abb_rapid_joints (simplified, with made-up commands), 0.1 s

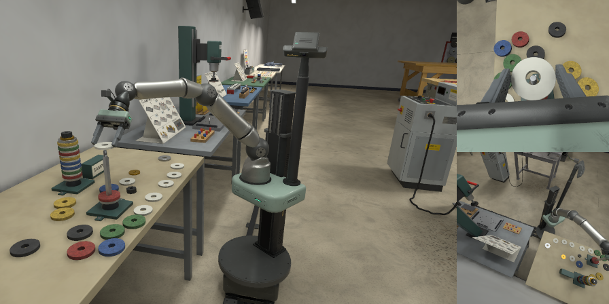R joints 29 39 32 55 14 55 131, 774 -52 260, 60 42 -68, 57 -82 0, 67. Torso joints 351. Base. Camera 1170 996 601, -65 -69 -33, -74 67 3
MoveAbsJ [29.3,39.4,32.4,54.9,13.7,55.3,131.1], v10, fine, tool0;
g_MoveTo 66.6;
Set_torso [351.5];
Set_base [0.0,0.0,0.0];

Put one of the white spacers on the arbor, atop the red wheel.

MoveAbsJ [28.9,39.7,32.3,55.4,13.7,54.5,131.0], v40, fine, tool0;
g_MoveTo 56.6;
